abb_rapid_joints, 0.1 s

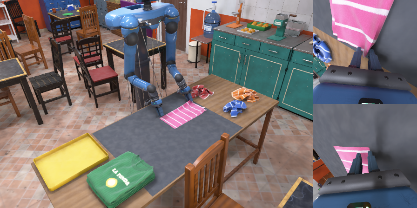R joints 2 -20 116 1 -66 -92, 422 -222 832, 50 0 -87, -87 0 -50, 20. L joints -30 -11 108 -24 -77 125, 439 108 835, 49 17 -85, -86 -2 -50, 24. Torso joints 720. Base. Camera 1609 -1225 1981, -65 52 -56, 65 76 -3
T_ROB_R: MoveAbsJ [1.6,-19.8,115.7,0.9,-66.1,-91.6], vmax, fine, tool0;
T_ROB_R: g_MoveTo 20.3;
T_ROB_L: MoveAbsJ [-30.5,-10.6,108.2,-24.2,-77.3,125.2], vmax, fine, tool0;
T_ROB_L: g_MoveTo 23.8;
Set_torso [719.6];
Set_base [0.0,0.0,0.0];

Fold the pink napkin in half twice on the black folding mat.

T_ROB_R: MoveAbsJ [1.9,-21.4,117.5,1.1,-66.3,-92.0], vmax, fine, tool0;
T_ROB_L: MoveAbsJ [-31.6,-12.2,110.2,-24.5,-78.3,126.0], vmax, fine, tool0;
Set_base [0.1,0.0,0.0];
